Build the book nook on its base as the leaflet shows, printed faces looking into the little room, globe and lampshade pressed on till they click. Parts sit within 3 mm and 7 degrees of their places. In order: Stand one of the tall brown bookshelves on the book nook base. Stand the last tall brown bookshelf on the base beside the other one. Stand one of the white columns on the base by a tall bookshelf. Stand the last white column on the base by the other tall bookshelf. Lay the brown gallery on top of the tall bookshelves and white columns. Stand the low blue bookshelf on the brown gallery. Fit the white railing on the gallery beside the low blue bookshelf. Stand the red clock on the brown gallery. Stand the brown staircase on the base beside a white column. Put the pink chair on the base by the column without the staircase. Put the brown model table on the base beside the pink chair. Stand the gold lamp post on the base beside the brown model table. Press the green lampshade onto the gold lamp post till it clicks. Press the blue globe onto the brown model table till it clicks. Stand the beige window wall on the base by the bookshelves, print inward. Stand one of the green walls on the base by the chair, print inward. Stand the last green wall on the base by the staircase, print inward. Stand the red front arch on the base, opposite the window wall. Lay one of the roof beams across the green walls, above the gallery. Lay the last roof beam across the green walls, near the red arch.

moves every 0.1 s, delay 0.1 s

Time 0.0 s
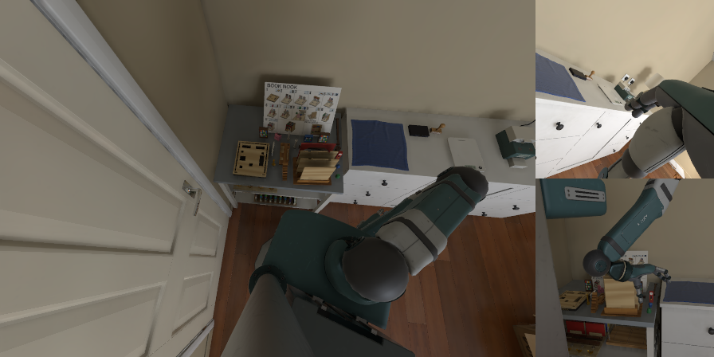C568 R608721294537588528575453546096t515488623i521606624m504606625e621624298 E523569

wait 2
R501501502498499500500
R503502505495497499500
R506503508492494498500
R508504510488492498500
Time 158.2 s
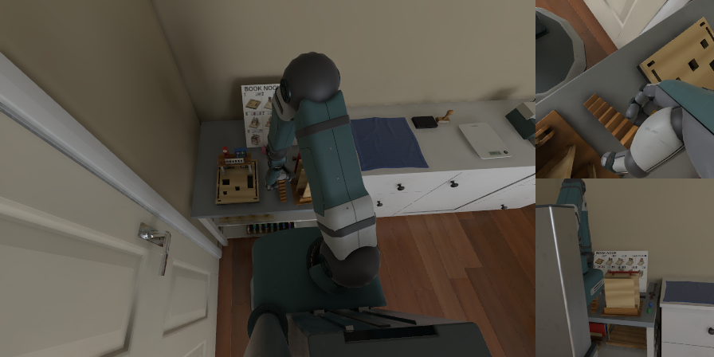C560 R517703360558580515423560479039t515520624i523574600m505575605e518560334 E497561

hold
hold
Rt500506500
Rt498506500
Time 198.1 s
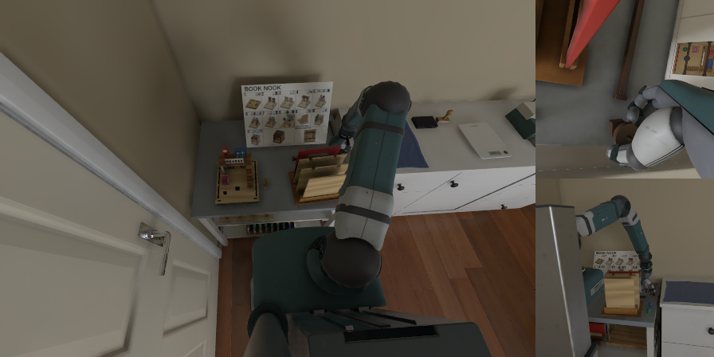C560 R591710405559580489432556548022t513531625i522567596m505568602e565583347 E497561

hold
R500490500
R499478500
R496465500
R493457499500499500500
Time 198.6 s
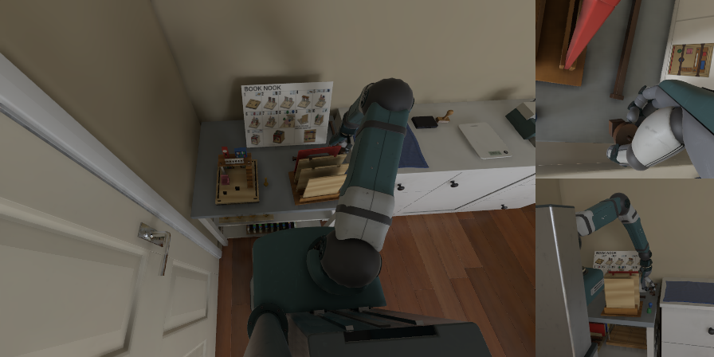C560 R591705405559580489432556548022t513531625i522567596m505568602e564579345 E497561

R487453498500497500500
R479455498500495500500
R469462497499492500500
R460471496499490500500
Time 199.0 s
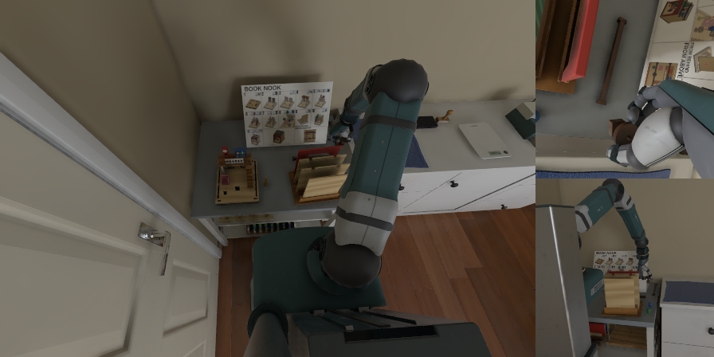C560 R585686405559580492430556545022t513531625i522567596m505568602e559565339 E497561

R454483495500488499500
R450493494500487499500
R448498494499486499500
R448500494499486499500
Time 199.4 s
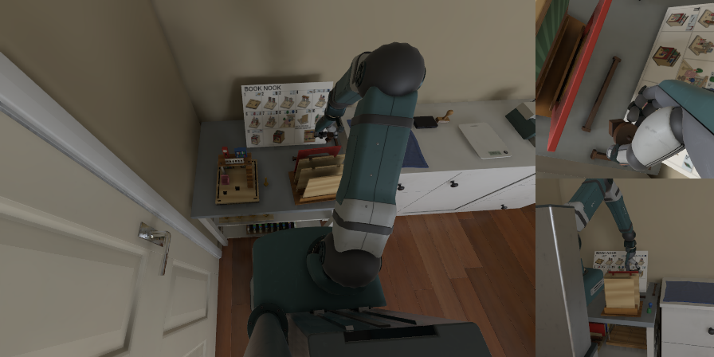C560 R566677403561579503424557532022t513531625i522567596m505568602e549556334 E497561

R448500493500486499500
R447500491500486500500
R448500488500486500500
R448500487500485499500
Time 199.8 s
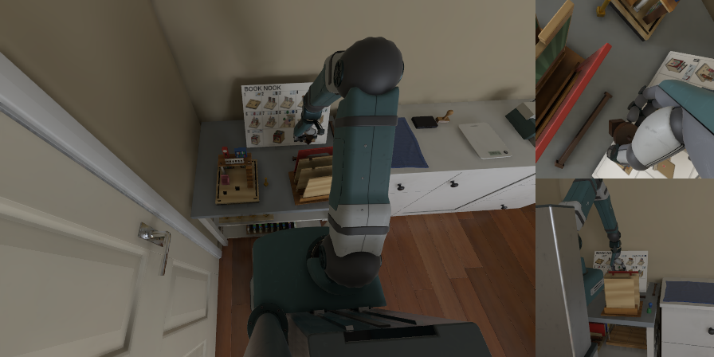C560 R543677400559579516420558514022t513531625i522567596m505568602e538553332 E497561

R449500484500485499500
R450501481500486500500
R451500479501486500500
R452500477501485500500
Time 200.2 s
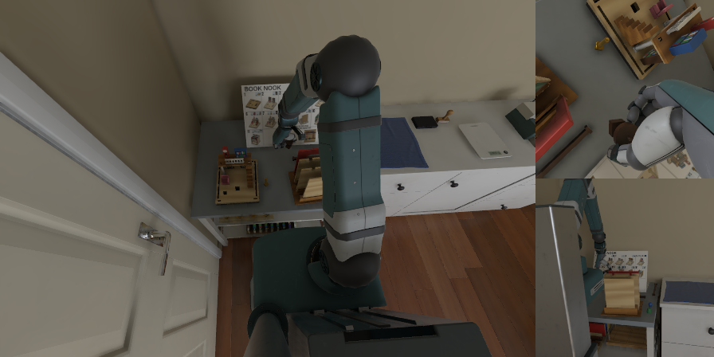C560 R521677394555578529419558496022t513531625i522567596m505568602e528551328 E497561

R453500475500485499500
R454500474500485499500
R455500472500484500500
R455500470500484500500
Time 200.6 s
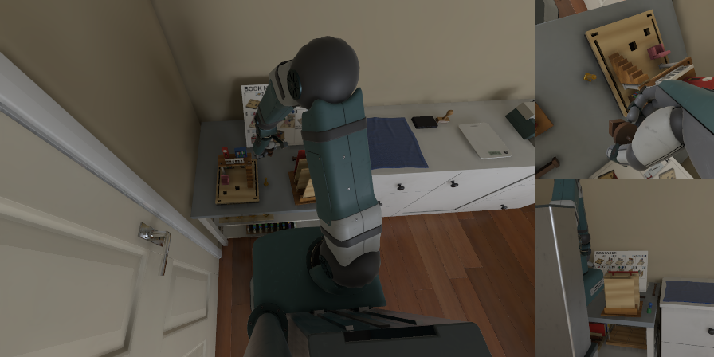C560 R501677384548578542422559478022t513531624i522567596m505568602e519548322 E497561

R456501469500485500500
R457503469500484500500
R458509470501485500500
R460517472501486500500
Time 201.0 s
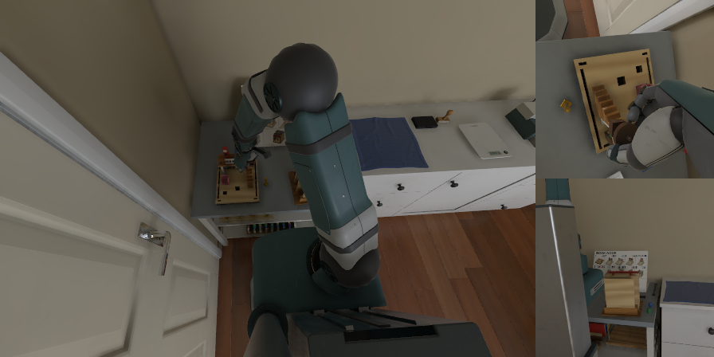C560 R482678371537577552430560461022t513531624i522567596m505568602e510547316 E497561

R468529477500488500500
R476537482500491500500
R485537489500495500500
R492532493
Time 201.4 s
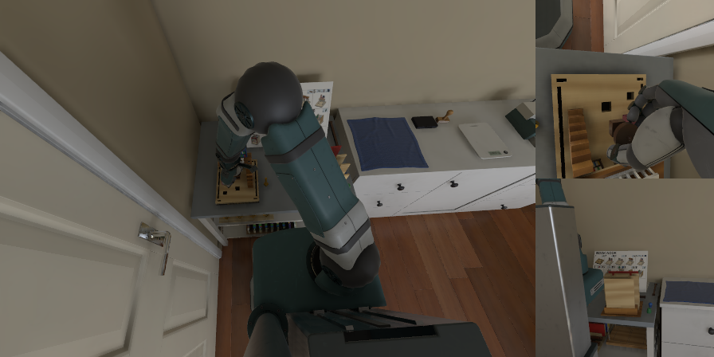C560 R468689362527576559439561449022t513531624i522567596m505568602e499554316 E497561

R496525496500499500500
R498519498
R500511499
hold
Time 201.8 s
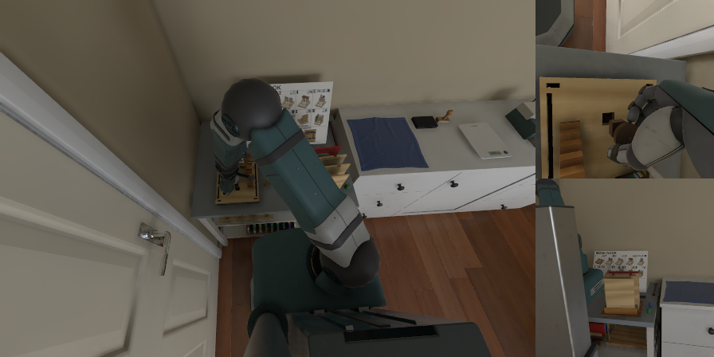C560 R466701360526576559440561448022t513531624i522567596m505568602e493562320 E497561

hold
hold
hold
R500503500
R500506500
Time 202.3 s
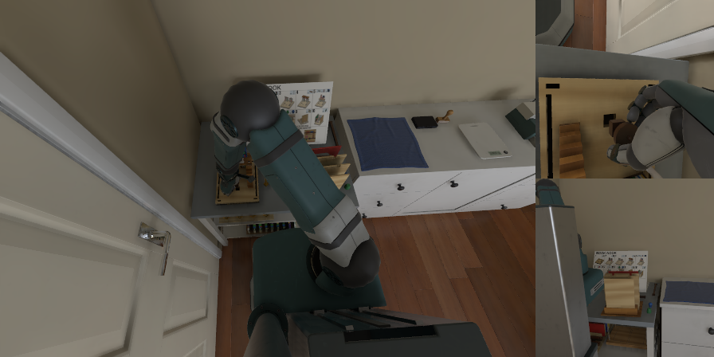C560 R466702360526576559440561448022t513531624i522567596m505568602e493563320 E497561

R500508500500499500500
R500508499
R500507499
R500507499
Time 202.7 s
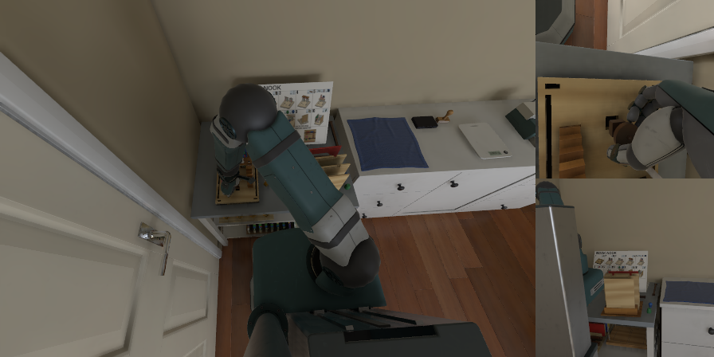C560 R466705360526576559440561448022t513531624i522567596m505568602e491565321 E497561

R500507500
R500506500500499500500
R500505500
R500505499
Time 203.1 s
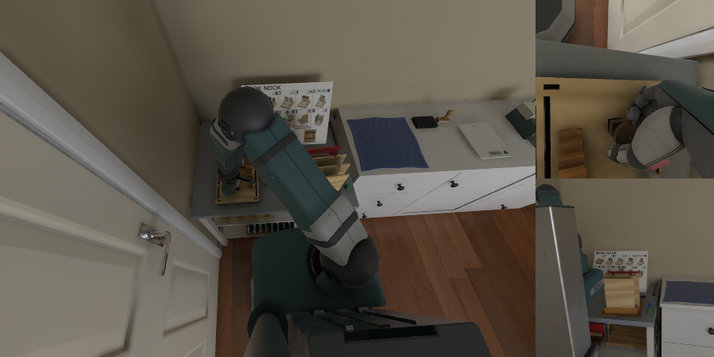C560 R466708360525576560441561447022t513531624i522567596m505568602e490568322 E497561

hold
R500501500
hold
hold
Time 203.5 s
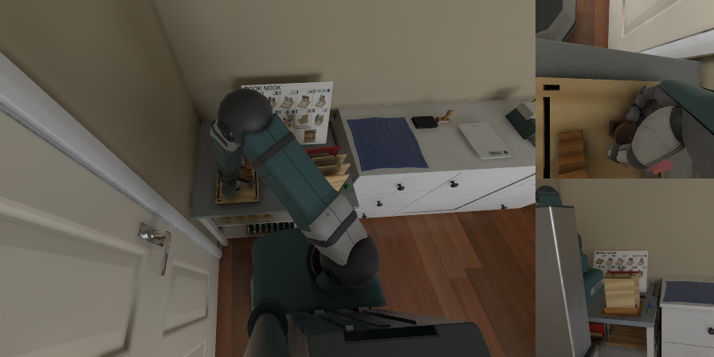C560 R466709360525576560441561447022t513531624i522567596m505568602e490569323 E497561

R500502500
R500504500
R500505500
R501505501
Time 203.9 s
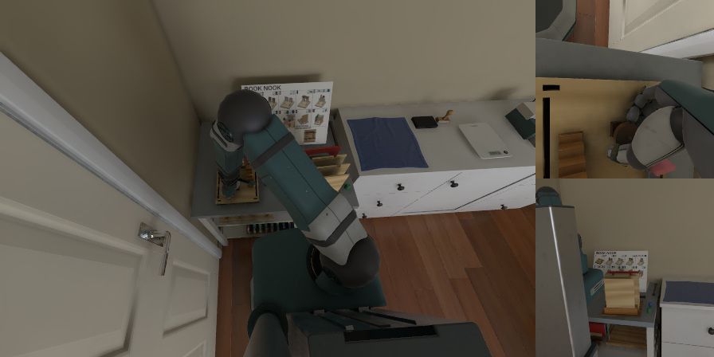C560 R466710360525576560441561447022t513531624i522567596m505568602e489570323 E497561

hold
hold
hold
Rt504492500i500499500
Rt505492501
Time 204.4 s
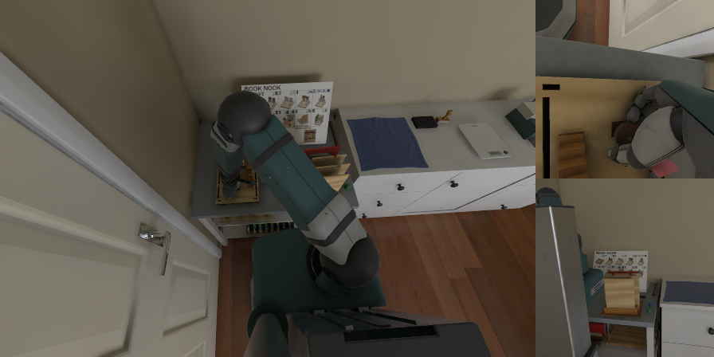C560 R466711360525576560441561447021t513531624i522567596m505568602e489571324 E497561

Rt505491501
Rt501491500i500501500
Rt498493500
Rt497496499
